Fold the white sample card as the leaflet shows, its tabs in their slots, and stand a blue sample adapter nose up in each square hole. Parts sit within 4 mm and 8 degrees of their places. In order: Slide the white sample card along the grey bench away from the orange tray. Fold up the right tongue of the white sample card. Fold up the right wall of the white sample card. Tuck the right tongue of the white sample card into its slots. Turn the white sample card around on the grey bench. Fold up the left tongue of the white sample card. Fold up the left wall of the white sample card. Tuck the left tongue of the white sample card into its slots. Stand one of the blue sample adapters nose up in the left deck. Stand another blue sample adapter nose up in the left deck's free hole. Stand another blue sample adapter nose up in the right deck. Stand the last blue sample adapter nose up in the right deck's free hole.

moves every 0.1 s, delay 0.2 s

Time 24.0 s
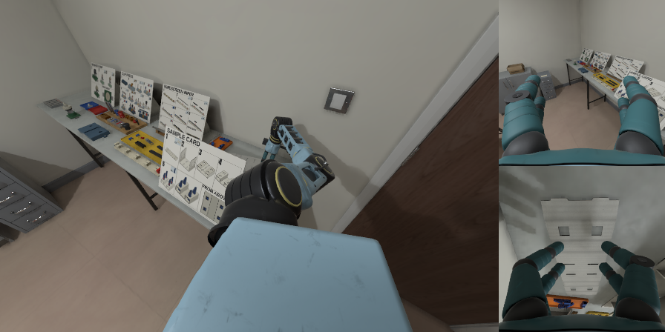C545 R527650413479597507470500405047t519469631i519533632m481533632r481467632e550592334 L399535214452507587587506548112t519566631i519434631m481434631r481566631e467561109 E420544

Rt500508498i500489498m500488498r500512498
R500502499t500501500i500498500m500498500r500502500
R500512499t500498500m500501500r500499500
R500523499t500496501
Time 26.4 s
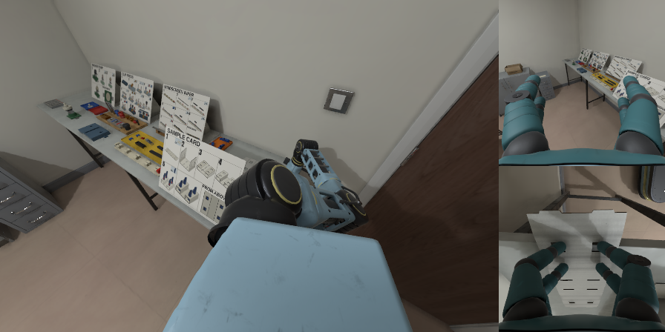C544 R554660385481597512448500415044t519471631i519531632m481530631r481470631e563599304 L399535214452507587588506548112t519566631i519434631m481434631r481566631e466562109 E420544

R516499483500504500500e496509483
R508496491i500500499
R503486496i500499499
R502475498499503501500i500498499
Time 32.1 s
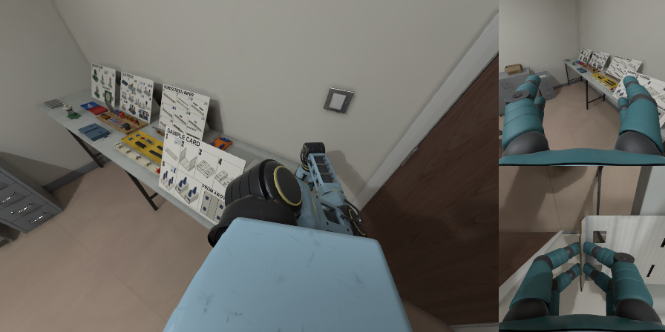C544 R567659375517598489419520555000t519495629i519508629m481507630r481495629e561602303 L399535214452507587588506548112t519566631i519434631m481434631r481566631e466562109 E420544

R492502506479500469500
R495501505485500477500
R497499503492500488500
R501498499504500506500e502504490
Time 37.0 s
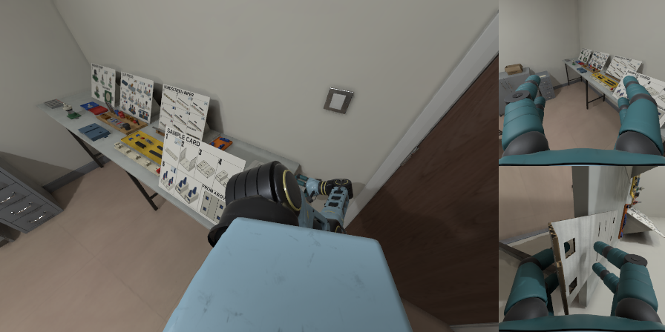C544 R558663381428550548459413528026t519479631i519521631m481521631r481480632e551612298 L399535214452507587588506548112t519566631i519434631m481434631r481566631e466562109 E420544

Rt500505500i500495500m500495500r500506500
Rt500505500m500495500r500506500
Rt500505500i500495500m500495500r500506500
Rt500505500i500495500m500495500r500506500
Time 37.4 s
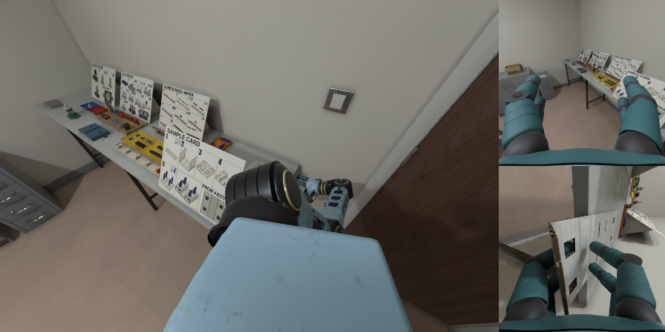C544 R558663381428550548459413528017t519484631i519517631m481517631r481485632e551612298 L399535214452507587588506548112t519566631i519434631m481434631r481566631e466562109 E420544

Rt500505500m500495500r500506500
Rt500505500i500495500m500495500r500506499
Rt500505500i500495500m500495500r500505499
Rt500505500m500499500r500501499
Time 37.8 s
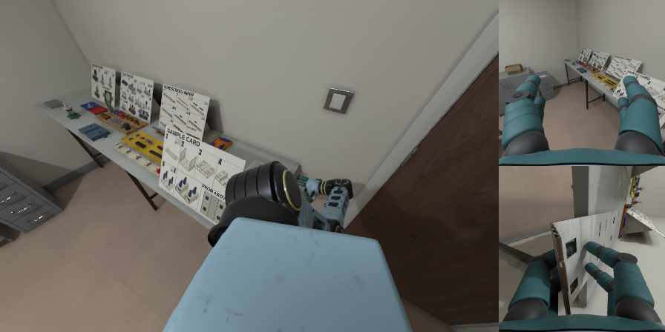C544 R558663381428550548459413528006t519490631i519512631m481512631r481491632e551612298 L399535214452507587588506548112t519566631i519434631m481434631r481566631e466562109 E420544

Rt500506497i500491496m500490496r500511495
Rt500517490i500475485m500473484r500528483
Rt500526481i500462470m500460469r500540468
Rt500527480i500460466m500459465r500541464
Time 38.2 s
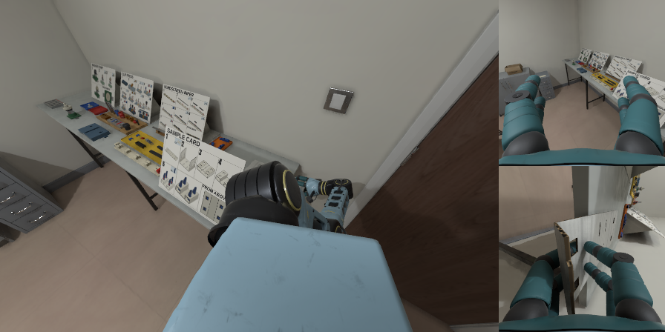C544 R558663381428550548459413528000t519493631i519510631m481510631r481493631e551612299 L399535214452507587588506548112t519566631i519434631m481434631r481566631e466562109 E420544

R500500500499500498500t500526481i500461467m500460466r500540465
R499498501493500490500t500525482i500462468m500461467e499502492
R497495502487500481500i500462469
R496492503483500474500
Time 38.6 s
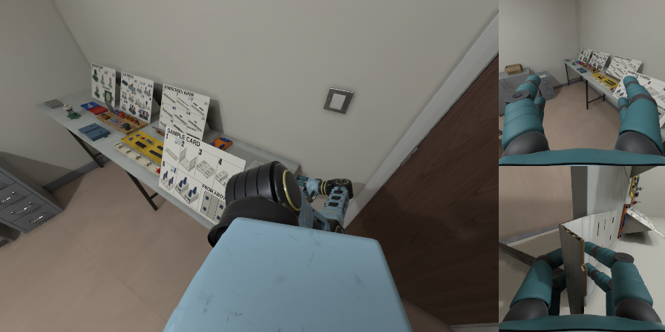C544 R558662381429552548457414529000t519495630i519508630m481508630r481495631e551612298 L399535214452507587588506548112t519566631i519434631m481434631r481566631e466562109 E420544

R495491503480500470500
R494491504480500469500
R493492504479500468500e513489504
R493493505479500468500
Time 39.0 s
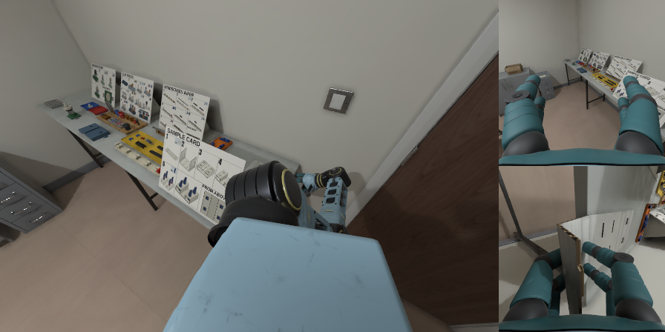C544 R557660382448578535435437543000t518495630i519507629m481507630r481495631e554611294 L399535214452507587588506548112t519566631i519434631m481434631r481566631e466562110 E420544

R492494505479500468500t500526482i500463470m500462469r500540464
R491495506479500468500
R491496507478500468500
R490497507478500468500
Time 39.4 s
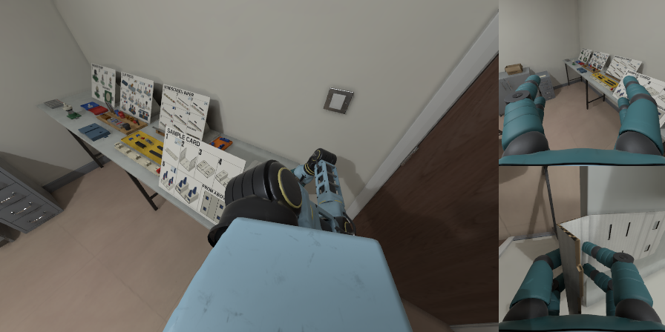C544 R555658383477596515420472554000t518494630i519507629m481507629r481495631e558607299 L399535214452507587588506548112t519566631i519434631m481434631r481566631e466562110 E420544

R490499507478500468500
R490500507479500468500
R490501507479500468500
R490503507479500468500e480480558
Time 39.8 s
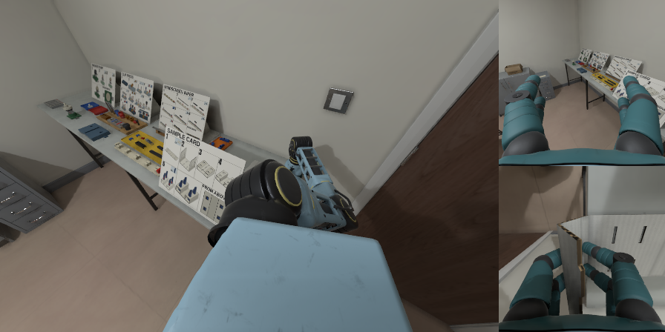C544 R553657384506600495417508555000t518494630i519507629m481507629r481495631e558601313 L399535214452507587588506548112t519566631i519434631m481434631r481566631e466562110 E420544

R492503507479500469500i500464472m500463471e473484555
R495503505485500477500e476490540
R498502502492500488500
R503501498504500505500
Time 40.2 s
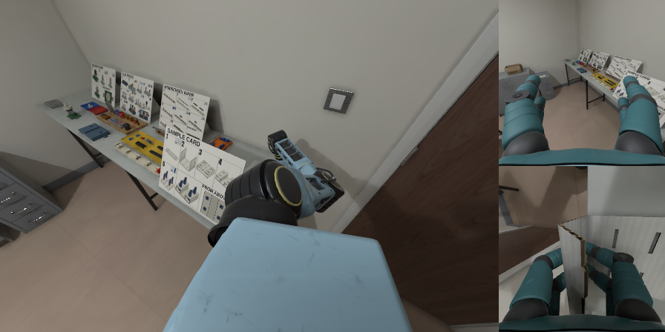C544 R551657386540587473427549549000t518494630i519506629m481506629r481494631e551596329 L399535214452507587588506548112t519566631i519434631m481434631r481566631e466562110 E420544

R508500495514500521500
R511499493521500531500
R513500492524500536500
R514501492526500538500r500541462
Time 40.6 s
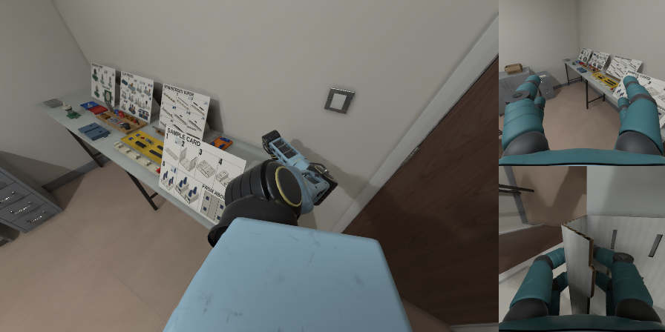C544 R551657385533592478424539551000t518494630i519506629m481506629r481495631e556598322 L399535214452507587588506548112t519566631i519434631m481434631r481566631e466562109 E420544

R513503492526500539500
R513504492527501538500
R512505493526501536500e491521452
R510505495519501526500
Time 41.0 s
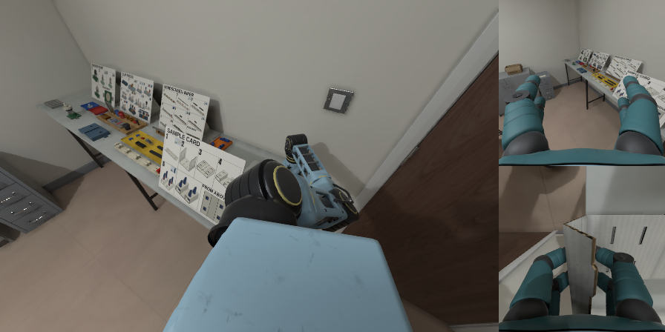C544 R553657384492600504417491555000t518494630i519506629m481506629r481495631e560603303 L399535214452507587588506548112t519566631i519434631m481434631r481566631e466562110 E420544

hold
R503502499505500507500
hold
R500500500501500501500
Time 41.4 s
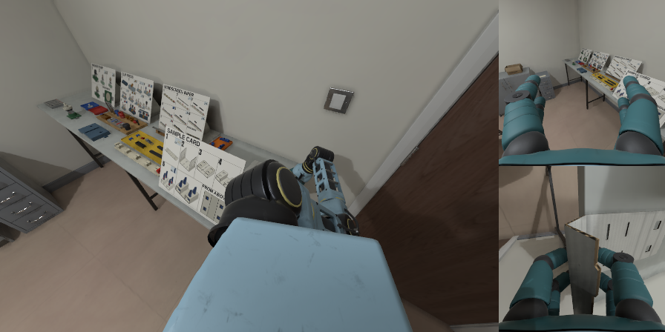C544 R555658383466591523424459551000t518494630i519506629m481507629r481495631e557607296 L399535214452507587588506548112t519566631i519434631m481434631r481566631e466562109 E420544

hold
Rt500521487i500472482m500471481r500534474
R501500499502500503500t500508496i500490495m500489495r500513493
R502498498505500507500t500499500i500501500m500501500r500499500
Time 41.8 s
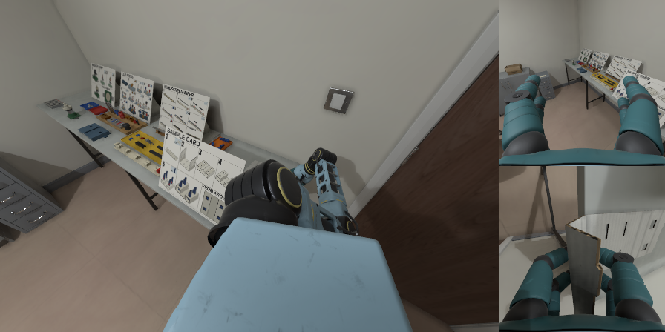C544 R555658382465591524425458551000t518494630i519506629m481507629r481495631e557607295 L399535214452507587588506548112t519566631i519434631m481434631r481566631e466562109 E420544

R505495497507500511500t500497500i500503500m500503500r500497500
R507492495509500513500t500495500i500505500m500505500r500495500
R508490495507500511500t500492500i500508501m500508500r500491499
R508490494505500507500t500493501i500508502m500508501
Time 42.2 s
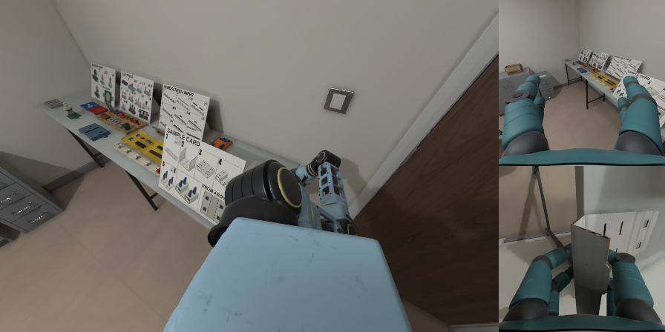C544 R557656382455584530430446547004t518490630i519510629m481511630r481490631e557608293 L399535214452507587588506548112t519566631i519434631m481434631r481566631e466562109 E420544

R506492496i500504502m500504502r500495500
Rm500501501
R501498499501500501500
R500499500
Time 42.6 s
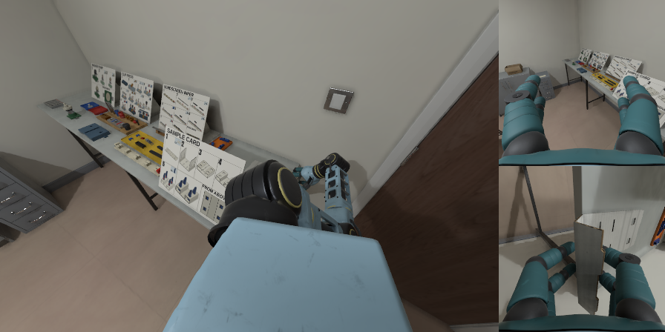C544 R558654381452581533433442545016t518484631i519516631m481516631r481484631e557608292 L399535214452507587588506548112t519566631i519434631m481434631r481566631e466562109 E420544

hold
hold
Rt500505500i500495500m500495500r500505500
hold
Rt500505500i500495500r500505500
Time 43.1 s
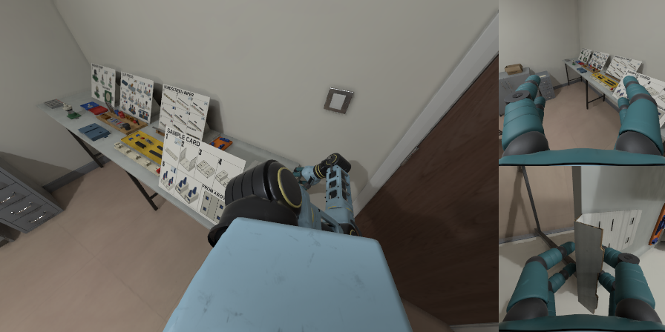C544 R558654380451581533433441545014t518485631i519515631m481515631r481484631e557608291 L399535214452507587588506548112t519566631i519434631m481434631r481566631e466562109 E420544

Rt500505500i500495500m500495500r500505500
Rt500505500i500495500m500495500r500505500
Rt500505500i500495500r500505500
R500500500499500498500t500503500i500495500m500495500r500505500
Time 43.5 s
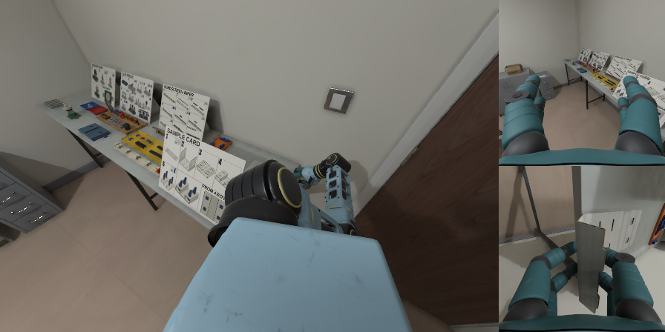C544 R558654380451581533433441545002t518491631i519509631m481509631r481491631e557608291 L399535214452507587588506548112t519566631i519434631m481434631r481566631e466562109 E420544

R500500500494500491500t500506497i500491496m500492496r500509496
R499499501488500482500t500517490i500474484m500475485r500525485
R498499502483500475500t500527482i500461469m500462470r500538470
R497498503480500471500t500529480i500459464m500460466r500540465e512486522
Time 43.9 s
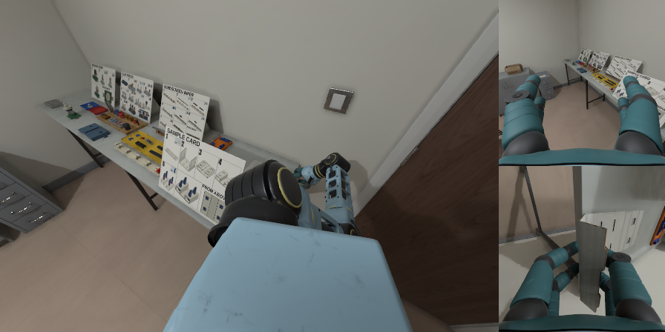C544 R558654380457586529429448548000t518493631i519507631m481507631r481493631e558607292 L399535214452507587588506548112t519566631i519434631m481434631r481566631e466562109 E420544

R496500503478500468500t500528480i500460465
R495502504477501466500i500461466
R494505504476500464500
R494507505475500464500t499527481i500462467m500462468
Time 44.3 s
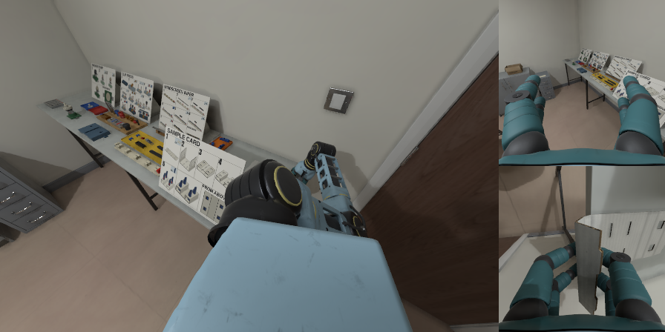C544 R558653381483598511419479554000t519494630i519505630m481506630r481494631e562602301 L399535214452507587588506548112t519566631i519434631m481434631r481566631e466562110 E420544

R493509505476500464500
R493509506477500465500
R494509505478500467500m500463469
R494509505479500469500t498524483r500540465
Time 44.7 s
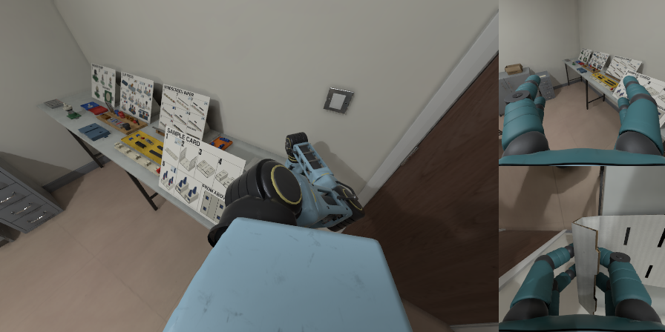C544 R556656382525595483421530553000t520497628i519504630m481505629r481493631e560597317 L399535214452507588588506548112t519566631i519434631m481434631r481566631e466562110 E420544

R495508504479500471500e465486554
R496507503481500473500e463484550
R499503502487500481500m500464470e472486537
R501500502493500489500i500462467
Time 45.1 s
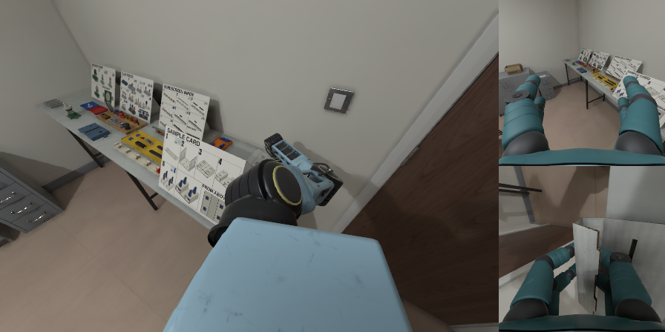C544 R555658382554576464437565542000t521497628i519505630m481505629r481493631e550593333 L399534214452507587588506548112t519566631i519434631m481434631r481566631e466562109 E420544

hold
R502500500r500540464
hold
hold
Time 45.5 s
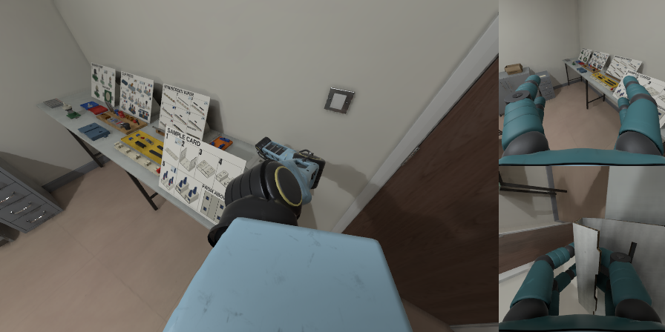C544 R556658383561568460443573538000t521497628i519505630m481505629r481493631e546591338 L399535214452507587588506548112t519566631i519434631m481434631r481566631e466562109 E420544

R501498498506500510500
R502495497512500520500
R504491497518501529500
R505487497521501532500
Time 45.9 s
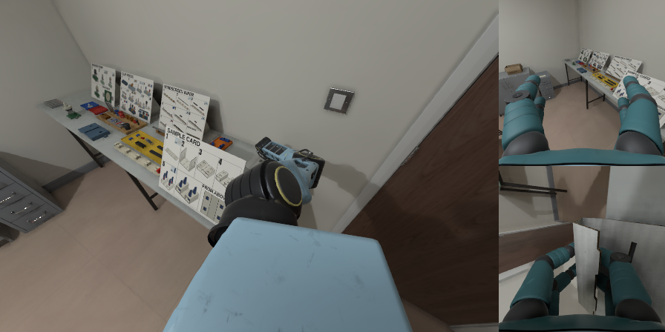C545 R555658382556575463438567541000t521497628i519505630m481505629r481493631e550591335 L399535214452507587588506547112t519566631i519434631m481434631r481566631e467562109 E420544

R506484498523501533500m500464471e536507443
R506484498522500531500r500541463e524516443
R505487499516500523500e512516457
hold
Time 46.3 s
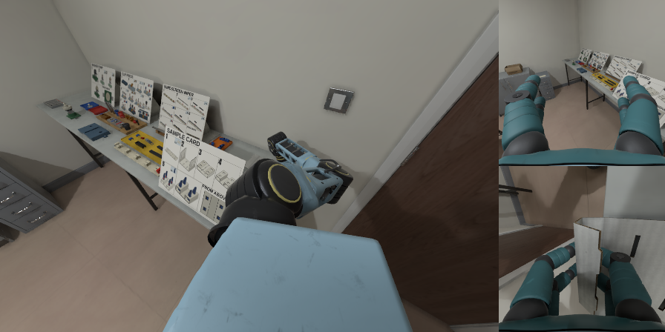C544 R555655382525595482421531553000t521497628i519505630m481505629r481493631e562592319 L399535214452507587588506548112t519566631i519434631m481434631r481566631e466562109 E420544

hold
hold
hold
hold
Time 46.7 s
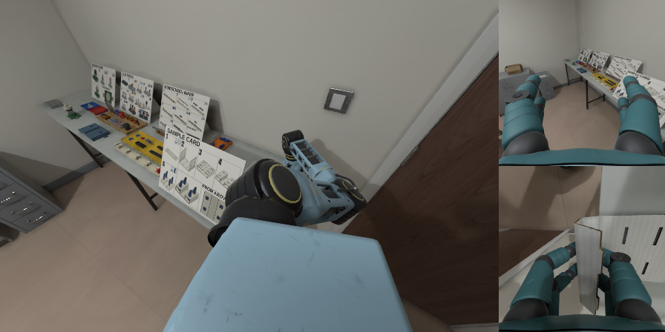C544 R556653382514598490418517555000t521497628i519505630m481505629r481493631e563595313 L399535214452507587588506548112t519566631i519434631m481434631r481566631e466562109 E420544

hold
hold
R501500499
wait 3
Rt498519488i500469477m500471480r500534474
Rt499507497i500488494m500489495r500513494
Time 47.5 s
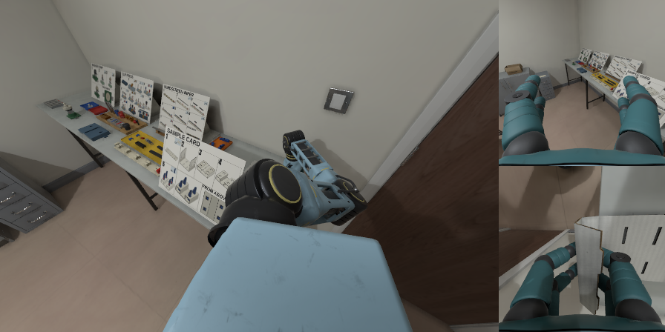C544 R556653382514598490418517555000t521497628i519505630m481505629r481493631e563595313 L399535214452507587588506548112t519566631i519434631m481434631r481566631e466562109 E420544

Rt500499500i500501500m500501500r500499500
Rt500497500i500503500m500503500r500497500
Rt500495500i500504500m500505500r500495500
Rt499483501i500516500m500518500r500483499
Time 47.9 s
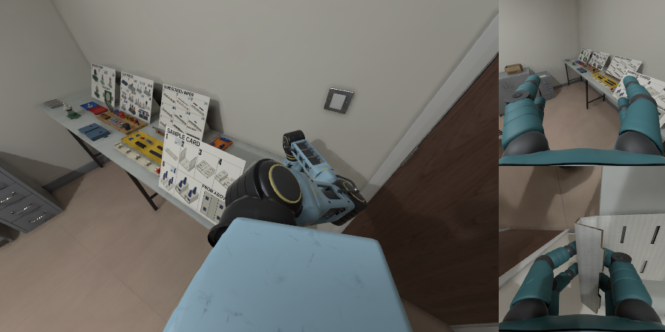C544 R556653382514598490418517555000t521494629i519508631m481508630r481490631e563595313 L399535214452507587588506548112t519566631i519434631m481434631r481566631e466562109 E420544

Rt498469502i500527501m500530501r500470499
Rt498473502i500525501m500525501r500475500
Ri500517500r500485500
hold
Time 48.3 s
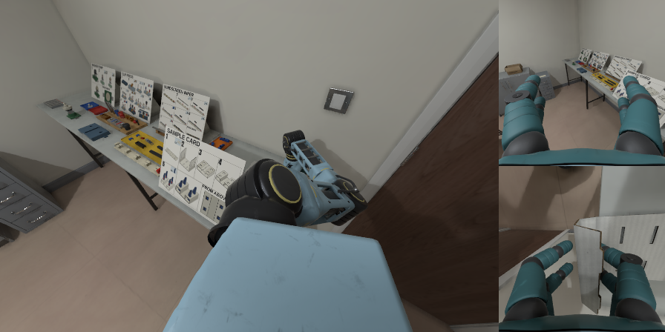C544 R556653382514598490418517555043t520469631i519528632m481530631r481468631e563595313 L399535214452507587588506548112t519566631i519434631m481434631r481566631e466562109 E420544

Ri500504499
hold
hold
R500498500501500502500
R499497500503500503500
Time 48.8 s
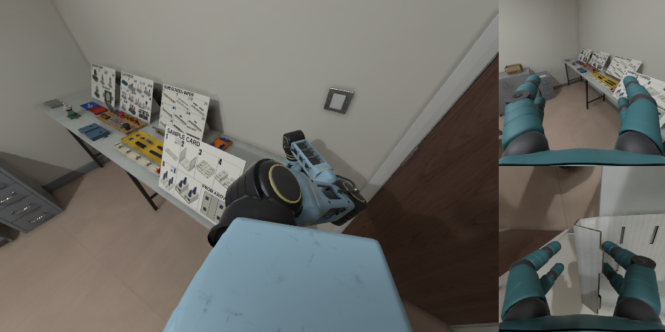C544 R556653382514598490418517555057t519463631i519537631m481536631r481464631e563595313 L399535214452507587588506548112t519566631i519434631m481434631r481566631e466562109 E420544

R498495501504500505500
R497494502505500506500
hold
R499497501502500503500
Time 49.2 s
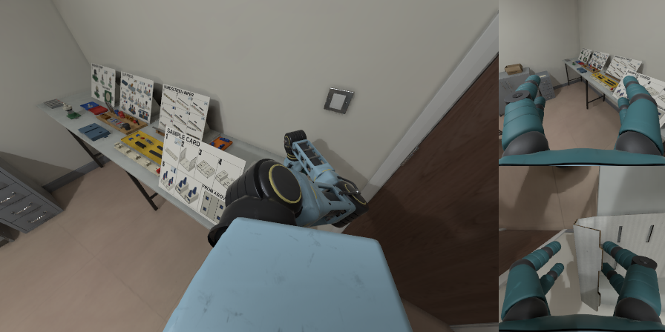C544 R555652382510599494418512555058t519463631i519537631m481536631r481463631e563596311 L399535214452507587588506548112t519566631i519434631m481434631r481566631e466562109 E420544

hold
hold
hold
R502492501503497505500t500501500i500499500m500499500r500501500
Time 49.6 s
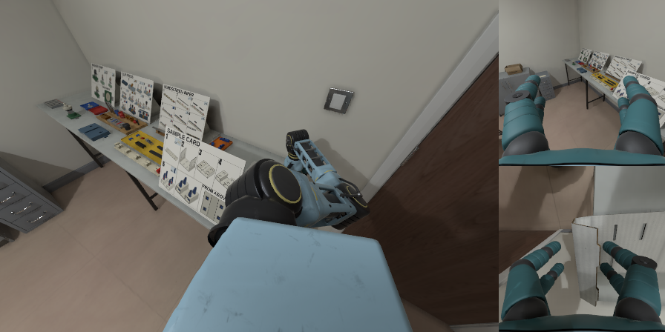C544 R555652383507600495417509556058t519463631i519537631m481536631r481463631e563596310 L399535214452507587588506548112t519566631i519434631m481434631r481566631e466562109 E420544

R503483502506494510500t500505499i500493499m500493499r500507499
R504477501510494516500t499500500i500499500m500499500r500501500
R504476500512496519500t500505499i500491499m500492499r500508499
R506480498514499523500t500499500i500501500m500502500r500498500
R507486496515500525500
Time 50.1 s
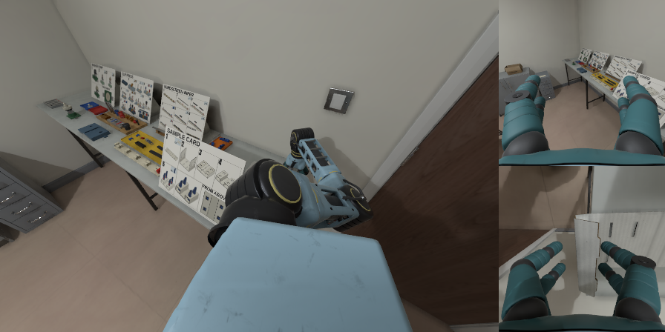C544 R556647383496600502415496552052t519465631i519534631m481533631r481467631e565596306 L399535214452507587588506548112t519566631i519434631m481434631r481566631e466562109 E420544

R510493494516500527500i500504501
R513500492517500528500
R514507492517500528500
R514512491516500526500
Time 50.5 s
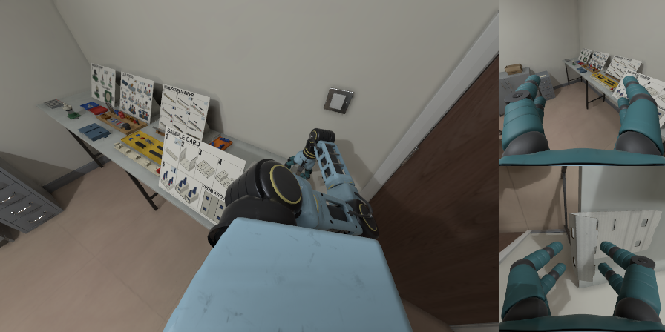C544 R557643383470594517419465548053t519465631i519534631m481534631r481466631e564600297 L399535214452507587588506548112t519566631i519434631m481434631r481566631e466562109 E420544

R510514494513501521500
R506514496510501515500
R502511499
R499509501
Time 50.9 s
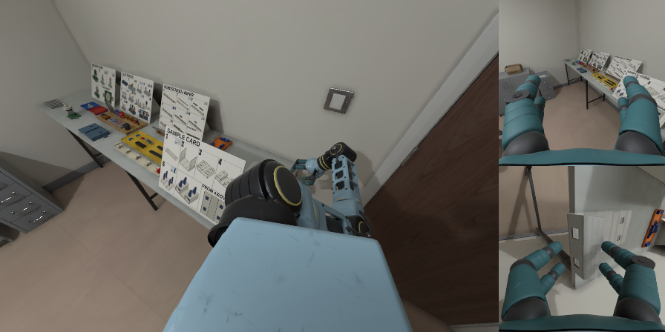C544 R561646381445577533434436540054t519465631i519535631m481535631r481465631e560604293 L399535214452507588588506547112t519566631i519434631m481434631r481566631e466562109 E420544

R495505503499500498500e497504503
R491503505496500494500
R489503506495500491500
R487504507495500491500
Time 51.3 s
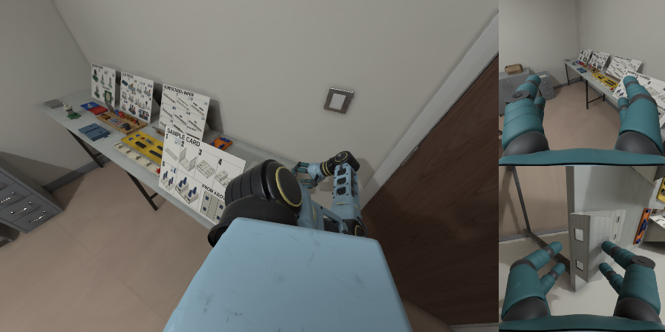C544 R560648381444576533435435539054t519465631i519535631m481535631r481465631e559605294 L399535214452507587588506548112t519566631i519434631m481434631r481566631e466562109 E420544

R487506508495500491500
R488508508495500492500
R489509507495500492500
R489510506495500491500
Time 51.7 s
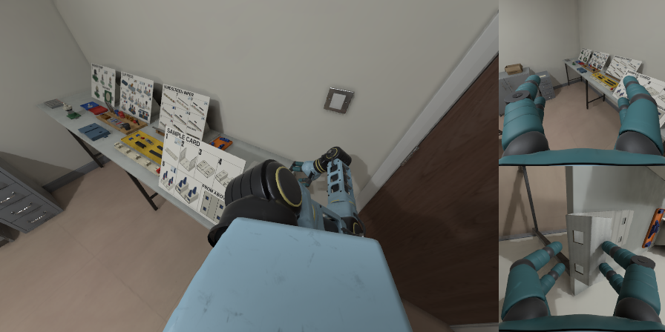C544 R556650384452583529429444542054t519465631i519536631m481535631r481465631e559605295 L399535214452507587588506548112t519566631i519434631m481434631r481566631e466562109 E420544

R490509506494500490500i500499499
R490508506493500488500
R492506505492500487500
R493505504492500487500
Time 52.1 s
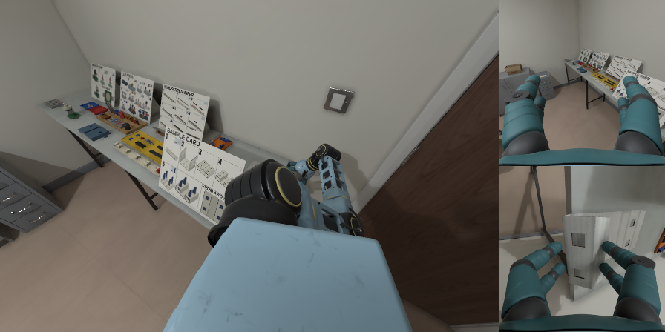C544 R553653385461589524424454546054t519465631i519536631m481535631r481465631e560605298 L399535214452507587588506548112t519566631i519434631m481434631r481566631e466562109 E420544

Ri500498500
R498502502497500494500
hold
R500500500
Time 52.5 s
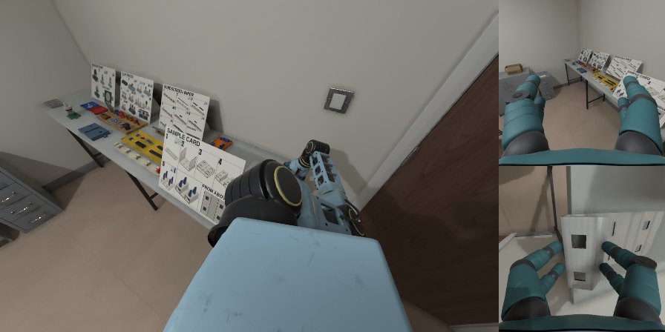C544 R551654386471594517419466548054t519465631i519535630m481535631r481465631e560603301 L399535214452507587588506548112t519566631i519434631m481434631r481566631e466562109 E420544

Ri500499500
Ri500499501
Rr500501500
R501501499500500501500t500505499i500492499m500492499r500508499
